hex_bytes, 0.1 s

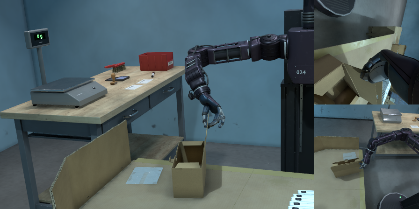R 154 467 1402, -33 71 -63, 94 32 -14, 0, tips 13 32 105, 18 42 103, 3 40 102, -10 79 102, -23 84 88. Camera 640, -2 26 97, 100 8 0

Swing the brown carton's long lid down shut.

7E382880681D811826FFF800800800800800800800800800800800800800800800
